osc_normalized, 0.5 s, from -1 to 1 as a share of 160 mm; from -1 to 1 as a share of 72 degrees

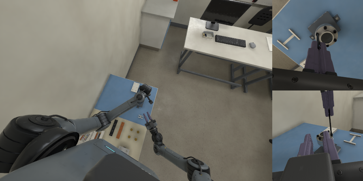R 309 -20 181, 61 79 0, 79 -61 0, 24. L 431 68 193, 0 0 -100, -76 65 0, 4. Base. Camera 207 25 1013, 29 16 -94, 47 -88 0

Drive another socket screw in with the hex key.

[0.000, 0.000, 0.000, 0.000, 0.000, 0.000, 0.49, 0.016, -0.002, 0.001, 0.001, 0.001, 0.807, 1.00, 0.000, 0.000, 0.000]
